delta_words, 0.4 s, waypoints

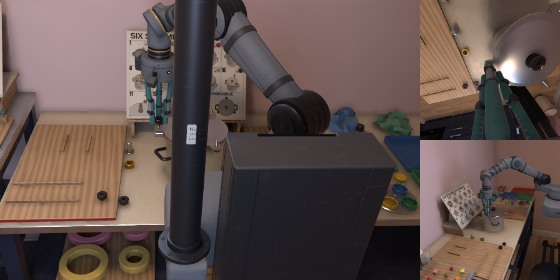R -110 667 1154, 0 100 0, 81 0 58, 28. Base. Camera 864, 4 54 84, 100 -7 0

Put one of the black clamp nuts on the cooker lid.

R down 2 tipaway 0 close 5 B500500500
